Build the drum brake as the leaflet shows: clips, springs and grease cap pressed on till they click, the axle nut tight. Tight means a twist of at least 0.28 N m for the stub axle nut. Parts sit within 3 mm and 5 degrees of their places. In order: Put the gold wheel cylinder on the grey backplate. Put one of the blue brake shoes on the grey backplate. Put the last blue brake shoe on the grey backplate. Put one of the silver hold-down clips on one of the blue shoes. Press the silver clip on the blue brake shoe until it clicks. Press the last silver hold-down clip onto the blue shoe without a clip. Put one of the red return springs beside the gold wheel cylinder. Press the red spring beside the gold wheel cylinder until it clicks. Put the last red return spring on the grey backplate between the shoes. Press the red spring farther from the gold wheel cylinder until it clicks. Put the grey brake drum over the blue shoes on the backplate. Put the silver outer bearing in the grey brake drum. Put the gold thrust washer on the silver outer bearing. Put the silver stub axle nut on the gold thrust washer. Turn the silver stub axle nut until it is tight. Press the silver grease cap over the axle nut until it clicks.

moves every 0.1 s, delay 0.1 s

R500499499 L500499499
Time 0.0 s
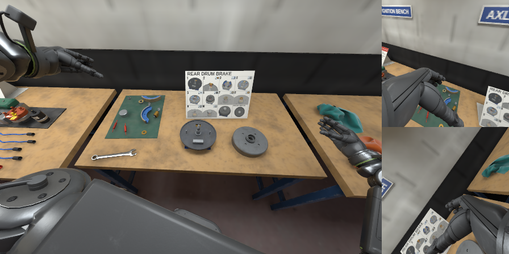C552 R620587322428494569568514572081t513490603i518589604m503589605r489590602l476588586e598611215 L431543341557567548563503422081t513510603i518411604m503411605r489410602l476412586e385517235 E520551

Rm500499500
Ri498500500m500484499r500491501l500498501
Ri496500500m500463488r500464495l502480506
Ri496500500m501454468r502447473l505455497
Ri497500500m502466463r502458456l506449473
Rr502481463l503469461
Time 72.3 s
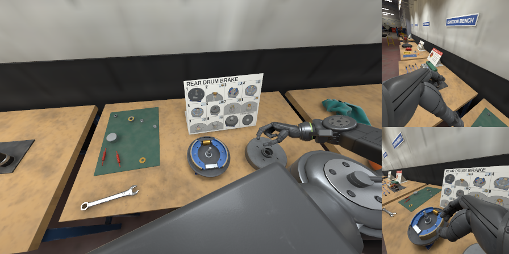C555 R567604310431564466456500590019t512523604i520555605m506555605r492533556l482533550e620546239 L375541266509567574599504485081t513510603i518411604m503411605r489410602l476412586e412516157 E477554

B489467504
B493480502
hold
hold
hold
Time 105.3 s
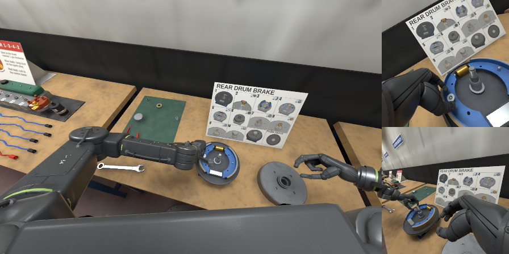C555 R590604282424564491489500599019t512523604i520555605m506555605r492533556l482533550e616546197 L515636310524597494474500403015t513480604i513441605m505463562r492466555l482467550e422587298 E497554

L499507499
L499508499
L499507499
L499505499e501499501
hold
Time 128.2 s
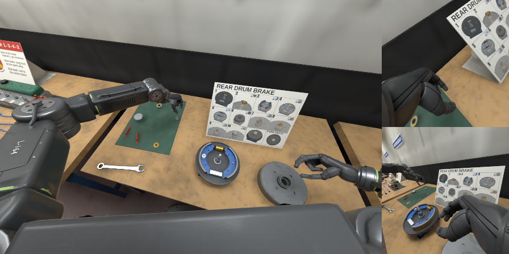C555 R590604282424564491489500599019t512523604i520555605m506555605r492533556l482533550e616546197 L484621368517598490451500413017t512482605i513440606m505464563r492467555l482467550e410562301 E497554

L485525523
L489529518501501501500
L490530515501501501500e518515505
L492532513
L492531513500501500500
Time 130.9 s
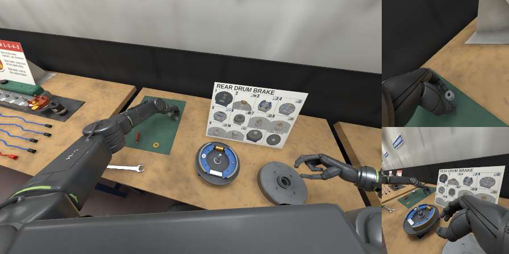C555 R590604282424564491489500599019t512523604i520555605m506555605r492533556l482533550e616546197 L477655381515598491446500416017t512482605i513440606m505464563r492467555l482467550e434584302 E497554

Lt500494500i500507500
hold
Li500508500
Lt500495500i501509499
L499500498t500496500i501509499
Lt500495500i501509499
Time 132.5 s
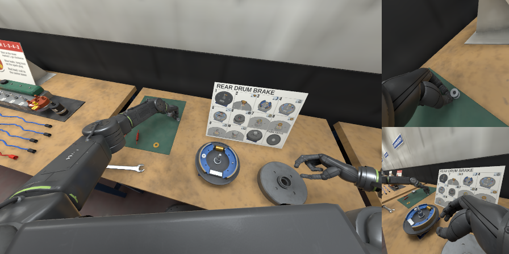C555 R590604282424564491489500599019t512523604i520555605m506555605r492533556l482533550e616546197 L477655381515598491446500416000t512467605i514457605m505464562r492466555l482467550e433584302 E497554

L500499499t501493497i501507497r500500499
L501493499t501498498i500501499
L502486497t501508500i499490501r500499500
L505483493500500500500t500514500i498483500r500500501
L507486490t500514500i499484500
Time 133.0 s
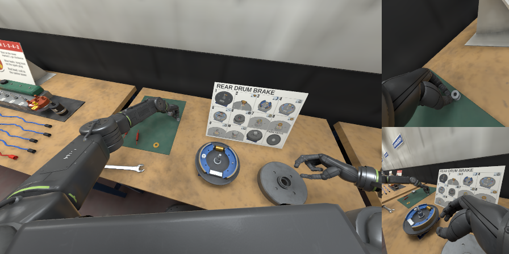C555 R590604282424564491489500599019t512523604i520555605m506555605r492533556l482533550e615546197 L478653381515598491446500416000t513470604i514453605m505463562r492466555l482467550e432583302 E497554

L506491491
hold
L501498497t500501500
hold
hold
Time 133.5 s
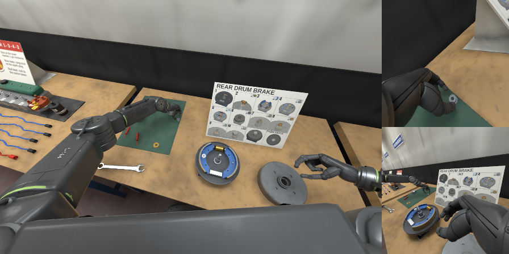C555 R590604282424564491489500599019t512523604i520555605m506555605r492533556l482533550e616546197 L480650379515598491446500416018t513482604i513440605m505463562r492466556l482467550e428580302 E497554

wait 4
L499505499
L499510499
L500514498
L501514498
L501510498
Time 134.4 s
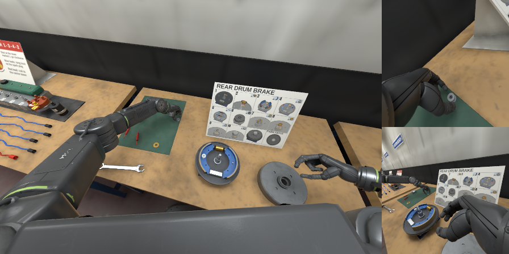C555 R590604282424564491489500599019t512523604i520555605m506555605r492533556l482533550e616546197 L480653379515598490446500416018t513482604i513440605m505463562r492466556l482467550e429582302 E497554

hold
hold
hold
hold
Lt500495500i500504500
hold
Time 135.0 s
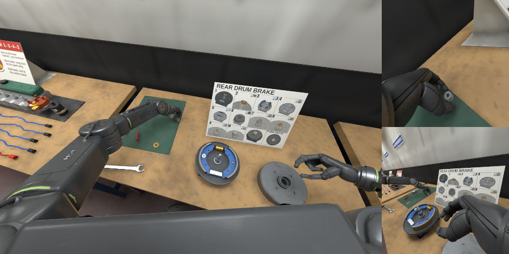C555 R590604282424564491489500599019t512523604i520555605m506555605r492533556l482533550e616546197 L480655378515598490446500416017t513482604i513440605m505463562r492466556l482467550e431584302 E497554

Li500504500
Lt500495500i500504500
Lt500495500i500504500
Li500504500
Lt500493499i500504500
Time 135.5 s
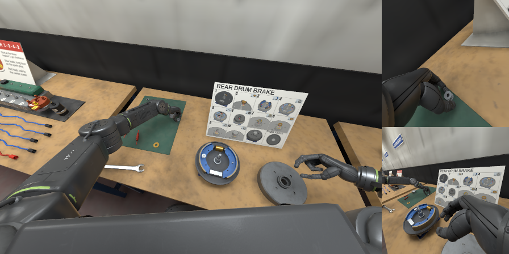C555 R590604282424564491489500599019t512523604i520555605m506555605r492533556l482533550e616546197 L480655379515598490446500416011t513479605i513446605m505463562r492466556l482467550e431584302 E497554

Lt500493499i500504500
Lt500493499i500505500
L500501499t500494499i500504499
Lt501488496i502510496m500500498r500500498l500500499
Lt502481493i503516493m500500497l501500498
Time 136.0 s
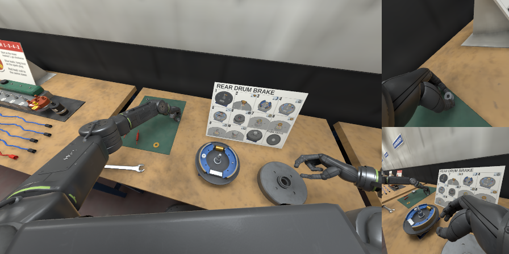C555 R590604282424564491489500599019t512523604i520555605m506555605r492533556l482533550e616546197 L480655379515598490446500416007t513476605i513450606m505463562r492466556l482467550e431584302 E497554

Lt502480493r500500497
Lt502480493m500500497l501500498
Lt502481494r500500498l500500498
Lm500500497r500500498l500500498
Lr500500498l500500498
hold
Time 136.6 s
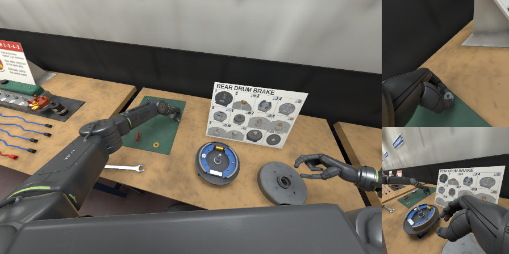C555 R590604282424564491489500599019t512523604i520555605m506555605r492533556l482533550e616546197 L480655379515598490446500416005t513475604i514451605m505463557r492467552l482467546e431584302 E497554

Lm500500498r500500498l500499498
hold
hold
Lm500500498r500499498l500499499
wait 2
L500489500e494490503
L500477499m500499499r499499499
L503464496t502484495i502513495l500500499
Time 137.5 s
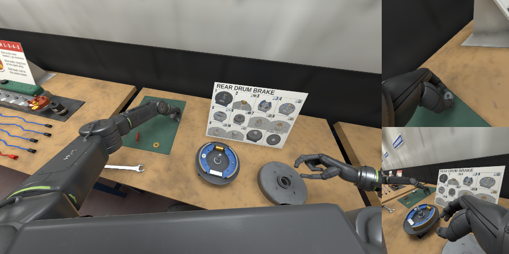C555 R590604282424564491489500599019t512523604i520555605m506555605r492533556l482533550e616546197 L481655378515598490446500416005t513475604i514451605m506463553r492466548l482465543e431583302 E497554

L507456489t502486496i502512496
L516449479t502485495i502513495r500499500
L524445470t503483494i503515494
L529442464t503482494i503517493
L532442461499499500500e483464502
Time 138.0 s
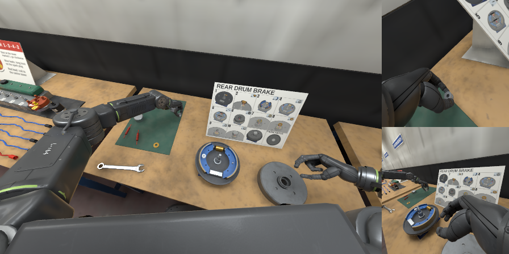C555 R590604282424564491489500599019t512523604i520555605m506555605r492533556l482533550e616546197 L485638374515598491446501416005t513474604i514450605m506462552r491464547l482465542e420571304 E497554

L535446458e490468503
L539453454e497473504
L543467449499499499500
L547480445
L550490442500498499500
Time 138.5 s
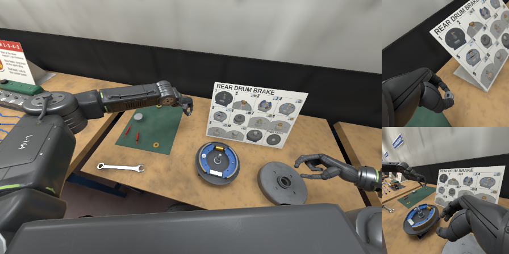C555 R590604282424564491489500599019t512523604i520555605m506555605r492533556l482533550e616546197 L500617357515598491448500415005t513474604i515450605m506462552r491464547l482465542e416560305 E497554

L551495441
L551497441500498500500
L550499441e540508510
L550499441t504483494
L549501443500499499500
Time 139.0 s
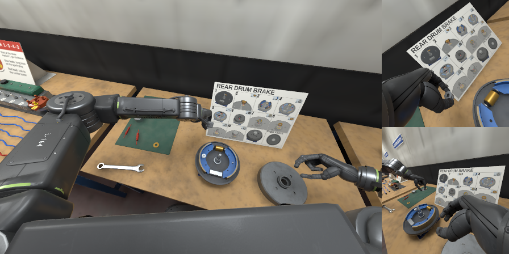C555 R590604282424564491489500599019t512523604i520555605m506555605r492533556l482533550e616546197 L520615333515598491450500414005t513474604i515450605m506462552r491464547l482465542e427563308 E497554

L543505450
L535510458499499499500
L527514467
L521518473e528514497
L518522477t503488497i500512496
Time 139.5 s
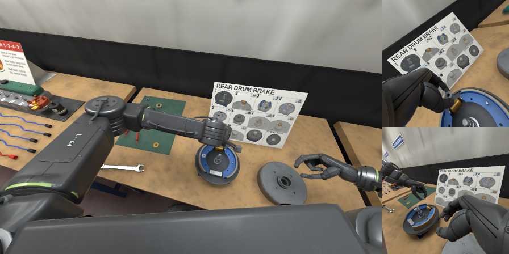C555 R590604282424564491489500599019t512523604i520555605m506555605r492533556l482533550e615546197 L537618314516598491451500413005t514474604i515450605m506462552r491464547l482465542e443568309 E497554

L516524480t503493498i499507497
L515526481
L514526482t501492498i500507498m500500501l500500501e518524490
L513525483501499500500e516531486
L511522485e512533484
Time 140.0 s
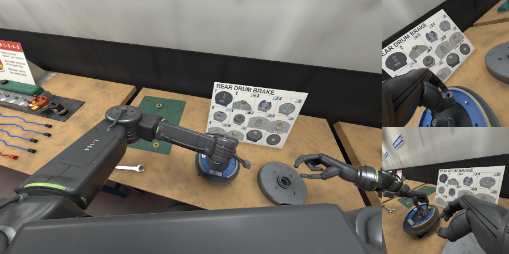C555 R590604282424564491489500599019t512523604i520555605m506555605r492533556l482533550e615546197 L544628306516598490451499413006t516474604i513449605m506462553r491464547l482465543e452576307 E497554

L507515490t499493498i501508497e508525487
L503507494
hold
hold
hold
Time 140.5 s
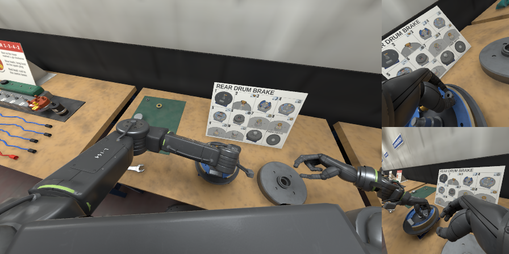C555 R590604282424564491489500599019t512523604i520555605m506555605r492533556l482533550e615546197 L547634303516598491452500412006t515474604i513449605m506462553r491464547l481465543e454585303 E497554

hold
hold
L499505498501500501500
L499509497501500502500e504509495
L499512497501500503500e503515492
L499511497t498493498i501508498e501516491
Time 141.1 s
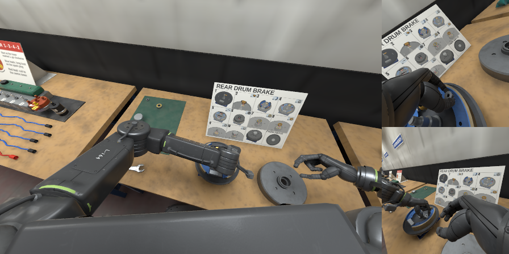C555 R590604282424564491489500599019t512523604i520555605m506555605r492533556l482533550e615546197 L547636302514599492452500412006t515474604i513449605m506462553r491464547l481465543e455585302 E497554

L499508498
L498504499501500500500
L499502499t500493498
Lt501492498
L499500499
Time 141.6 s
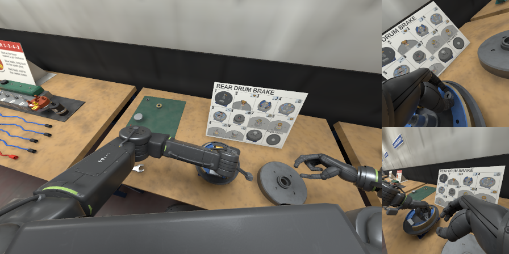C555 R590604282424564491489500599019t512523604i520555605m506555605r492533556l482533550e615546197 L547639302513599493452500412006t513475604i513450605m506462553r491464547l481465543e455590300 E497554

hold
Lt501488497i502512496
L499500499t502484495i503515494e500505497
Le499508495
L499501499i503516494e499511493
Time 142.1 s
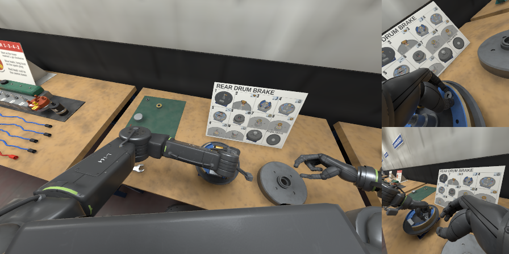C555 R590604282424564491489500599019t512523604i520555605m506555605r492533556l482533550e615546197 L547639302513599493452500412005t513474604i514450605m506462553r491464547l481465543e455590300 E497554

L499502499e499511492
L499503499t502484495m500500499e499511492
L499504499e499512492
L499504499e499512491
L499505499t504482494i500517493e499512491
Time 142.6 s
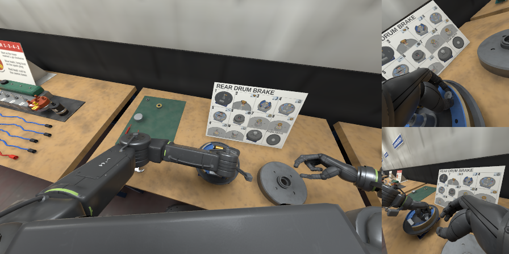C555 R590604282424564491489500599019t512523604i520555605m506555605r492533556l482533550e615546197 L547640302513599493452500412005t512474604i516451605m506462552r491464547l481465543e454594297 E497554

L499506499t505479492i501520490e499512491
L499507499t505475490i502523488e499512490
Lt507473488i505526486e499512490
L498508500t507470486i506529484
Lt508468484i507531481
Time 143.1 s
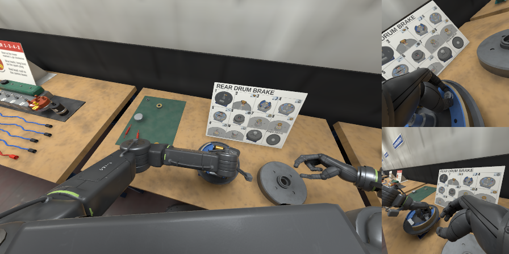C555 R590604282424564491489500599019t512523604i520555605m506555605r492533556l482533550e616546198 L547640302513599493451500413004t512473604i513450605m506462552r491464547l481465543e454599294 E497554

Lt505467484i506531482
hold
Lt505467483
hold
L499507500
L499505500
L499502500
L499500500
L498499500
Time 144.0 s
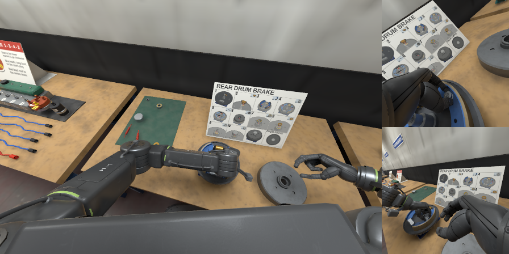C555 R590604282424564491489500599019t512523604i520555605m506555605r492533556l482533550e616546198 L547640302513599493452500412004t512473604i514450605m506462552r491464547l481465543e454599293 E497554

L498498500
L498497500
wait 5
L499498500
L499499500
hold
hold
Lt504474489i504524488
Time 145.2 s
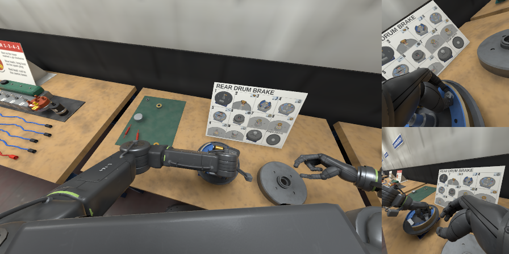C555 R590604282424564491489500599019t512523604i520555605m506555605r492533556l482533550e615546197 L547640302513599493452500412004t511473604i514450605m506462552r491464547l481465543e454599293 E497554

Lt501491497i501509497
Lt500501500i500499500
Lt500501500i500499500
Lt500501500i500498500
Lt500501500i500498500
Lt500505500i500495500m500500502r500501501l500500501
Lt501506500i500494500m500501505r500501504l500500502
Lt501504500i499495500r500501503l501502504
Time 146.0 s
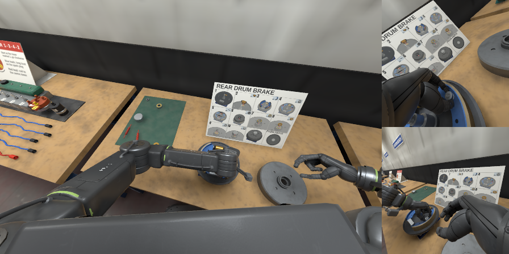C555 R590604282424564491489500599019t512523604i520555605m506555605r492533556l482533550e615546197 L547640302513599493452500412011t511477604i514446605m506462553r491464548l481465543e454599293 E497554

Lt501501500m500500505r500501506l501501503
Lm500500505r500501504l501502503
Lr500501504l501501502
Lt500499500r500500502l500501502
Lm499500501
